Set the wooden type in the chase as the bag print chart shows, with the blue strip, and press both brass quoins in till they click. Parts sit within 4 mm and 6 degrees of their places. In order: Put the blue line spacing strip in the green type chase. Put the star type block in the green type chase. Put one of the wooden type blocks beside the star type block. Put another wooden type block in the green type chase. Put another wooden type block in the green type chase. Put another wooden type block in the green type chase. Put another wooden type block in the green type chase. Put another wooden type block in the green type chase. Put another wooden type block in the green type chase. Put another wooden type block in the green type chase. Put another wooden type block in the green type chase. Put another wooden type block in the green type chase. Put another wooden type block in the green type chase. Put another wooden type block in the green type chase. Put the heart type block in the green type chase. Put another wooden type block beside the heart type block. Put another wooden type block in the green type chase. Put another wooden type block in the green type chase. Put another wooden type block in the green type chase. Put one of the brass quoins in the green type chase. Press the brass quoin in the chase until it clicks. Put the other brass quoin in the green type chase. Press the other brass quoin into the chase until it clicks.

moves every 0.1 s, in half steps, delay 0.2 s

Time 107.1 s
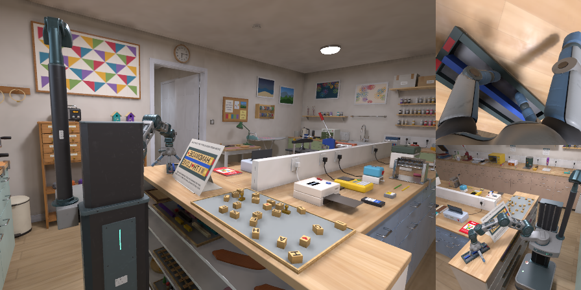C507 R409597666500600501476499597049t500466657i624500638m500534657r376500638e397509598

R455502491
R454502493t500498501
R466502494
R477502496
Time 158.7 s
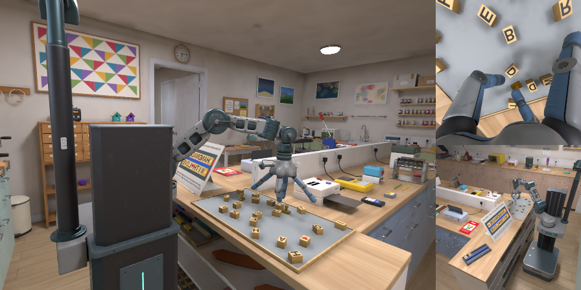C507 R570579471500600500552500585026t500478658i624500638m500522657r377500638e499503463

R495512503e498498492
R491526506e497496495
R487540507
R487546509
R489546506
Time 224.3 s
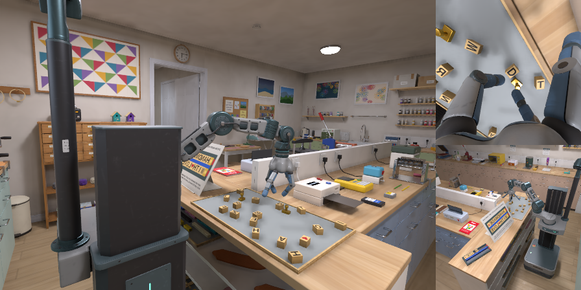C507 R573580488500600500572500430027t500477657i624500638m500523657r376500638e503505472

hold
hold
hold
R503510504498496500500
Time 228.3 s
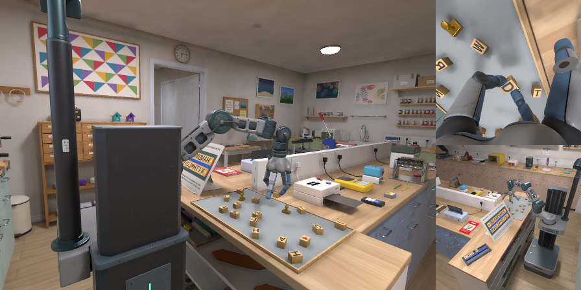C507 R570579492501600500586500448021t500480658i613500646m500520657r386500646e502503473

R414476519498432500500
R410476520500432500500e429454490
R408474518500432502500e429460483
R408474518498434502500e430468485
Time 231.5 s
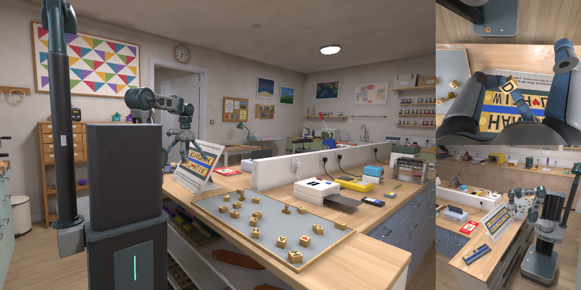C507 R455555549500600500512500599021t500480658i613500646m500520657r386500646e419482485

B551500500
B543500500
B532500500
B520500500
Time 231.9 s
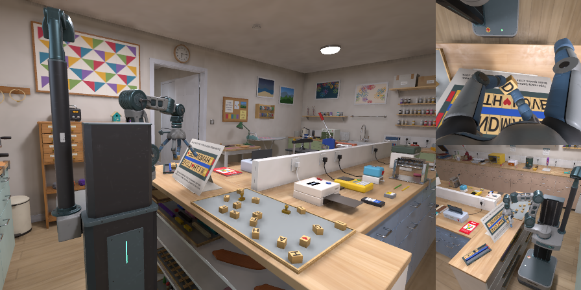C507 R440555568500600500512500599021t500480658i613500646m500520657r386500646e403482506

hold
hold
hold
hold
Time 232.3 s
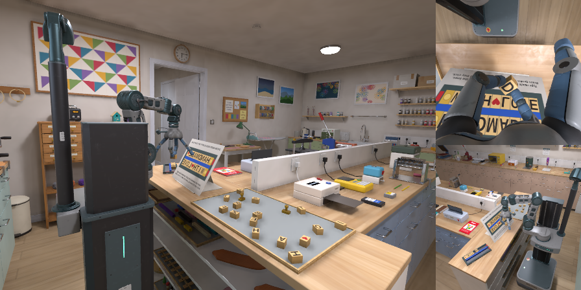C507 R436555574500600499512501599021t500480658i613500646m500520657r386500646e397482513

hold
hold
R493500505500492500500
R487500515500480500500
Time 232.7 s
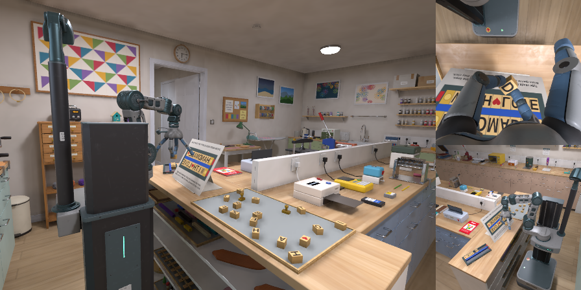C507 R436555573500600500512500599021t500480658i613500646m500520657r386500646e398482513

R475502529500462500500
R463502540500448500500
R454504548500440500500
R453504552500436500500
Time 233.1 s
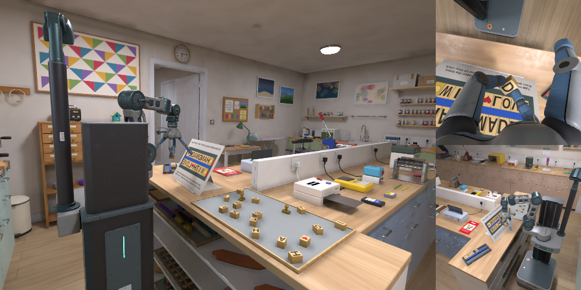C507 R433555578500600500492500600021t500480658i613500646m500520657r386500646e398482514

R454506558500434502500
R455508562500434502500
R457514570502438500500
R460520577502448500500
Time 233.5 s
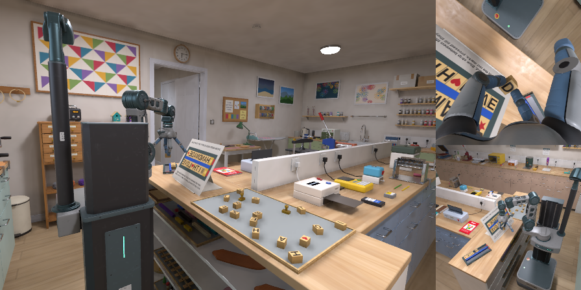C507 R423557589500600499448501585021t500480658i613500646m500520657r386500646e401481521

R470528587500468500500
R485538597
R498548604502510500500
R507552607502524500500
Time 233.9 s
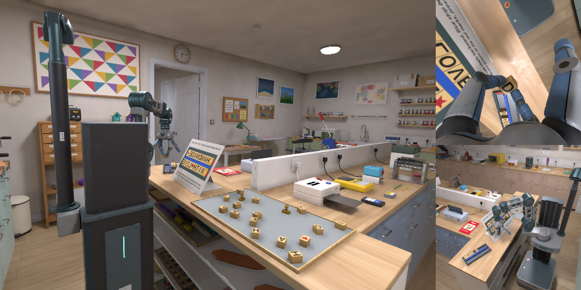C507 R416561606500600499423501564021t500480658i613500646m500520657r386500646e402481535

R513556607502534500500
R516556609504538499500
R517556605504540499500
R516552599504540499500
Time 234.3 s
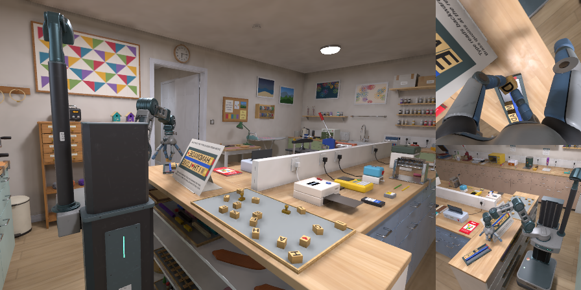C507 R417573629500600498435501576021t500480658i613500646m500520657r386500646e403487559

R515546585502534500500
R513536567502528500500
R509524545504520499500
R505512527504512497500
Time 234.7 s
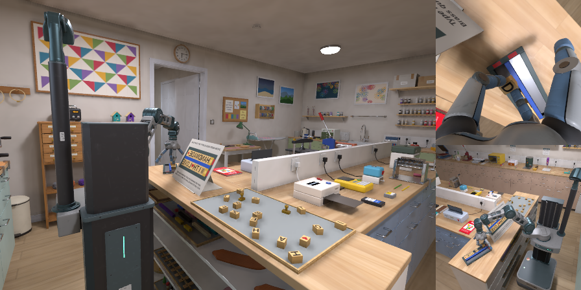C507 R420583648499600498456501590021t500480658i613500646m500520657r386500646e404499579

R504504511502506498500
hold
hold
hold
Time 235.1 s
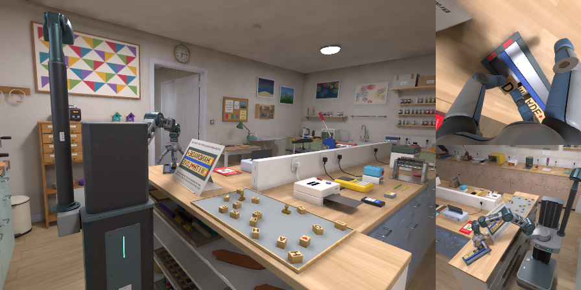C507 R421586653500600499463501593021t500480658i613500646m500520657r386500646e404505585

hold
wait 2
R498510502
R498520502500498500500
R498522502
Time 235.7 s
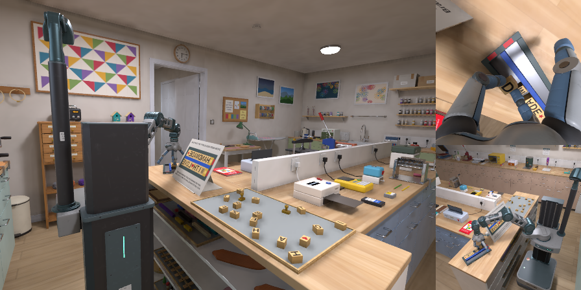C507 R421586653500600500463500593021t500480658i613500646m500520657r386500646e404505585

R498518500
R496512499
R493508497
R496508499
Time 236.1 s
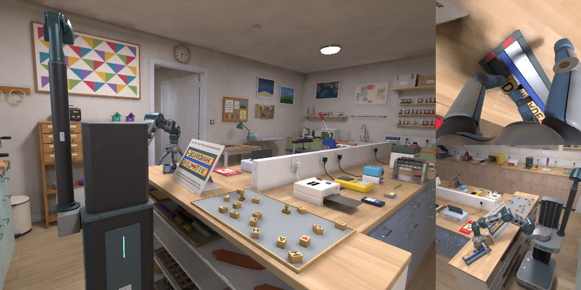C507 R420590654500600500462501593021t500480658i613500646m500520657r386500646e404507586

R498510500
R500512502
R499512504
R498510511
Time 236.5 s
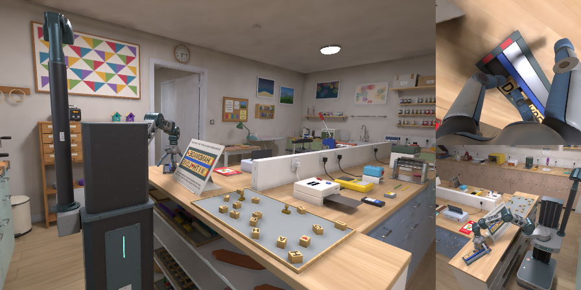C507 R420592654500600500462501593021t500480658i613500646m500520657r386500646e404507586

R497508517
R496504521
R494502520
R496500513
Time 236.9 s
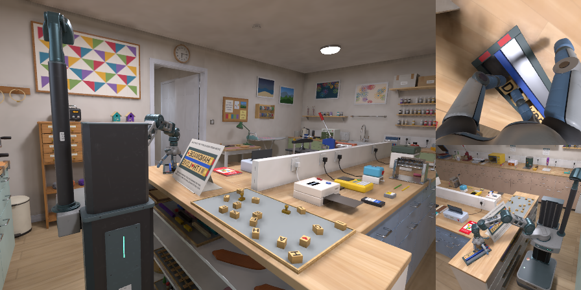C507 R419594656500600499462501593021t500480658i613500646m500520657r386500646e403509588

R500500508
hold
R498500502
hold
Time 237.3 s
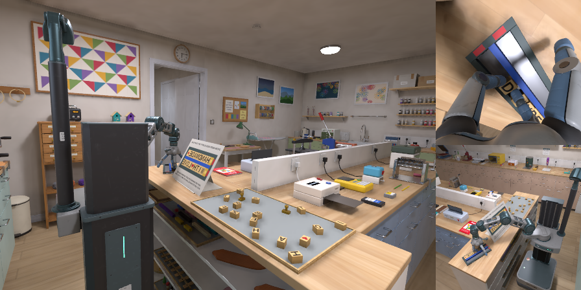C507 R419594659500600500462501593021t500480658i613500646m500520657r386500646e403512591

hold
hold
Rt500502499m500498499
Rt500499500m500499500
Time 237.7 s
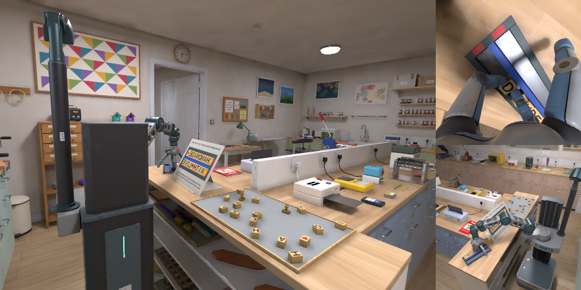C507 R418594659500600500462500593021t500480658i613500646m500520657r386500646e403513591

Rt500498500m500502500
Rt500496500m500504500
hold
Rm500503500
hold
Rm500503500
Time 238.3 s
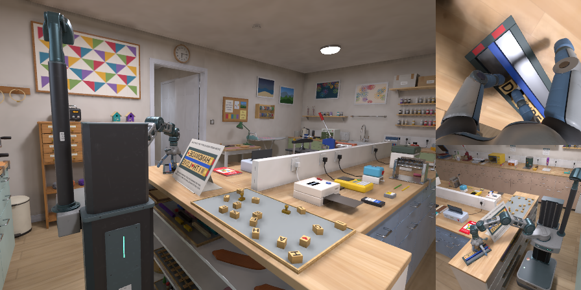C507 R419594659500600500462500593028t500476658i613500646m500523657r386500646e403512591

hold
hold
hold
hold
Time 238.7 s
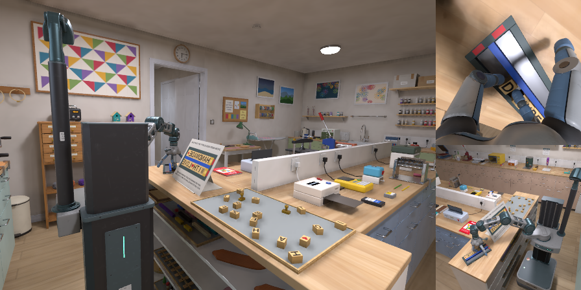C507 R419594659500600500462500593029t500476658i613500646m500524657r386500646e403512591

Rm500503501
hold
R498500502m500503502
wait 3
R500486500
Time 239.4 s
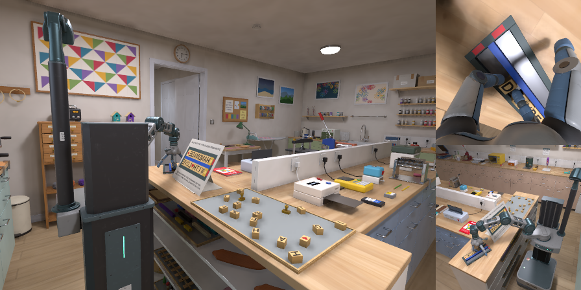C507 R418594659500600500462500593029t500476658i613500646m500524657r386500646e403513591

R500468500m500504502
R499448496500498502500t500499500i501500499m500502501r499500499
R500436488500494502500t500501500i511500492m500497499r490500492
R502444467500482500500i510500493m500496499
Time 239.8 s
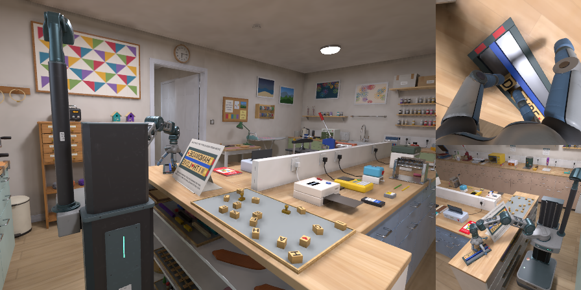C507 R418590659500600500462500593032t500476658i613500646m500527659r386500646e402512590

R503460442500468500500t500502500i508500494e509444445
R503468414500454500500e515430420
R507466391500442500500i501500499
R504464379498438500500
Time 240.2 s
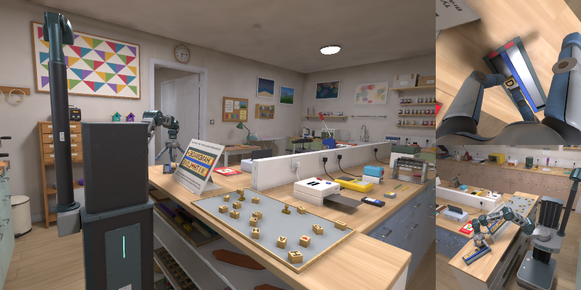C507 R418579651500600500447500585027t500477658i623500639m500523658r377500639e403503583

R506466376498438500500
R510470376498444500500
R512470373498450500500
R515470373498458500500
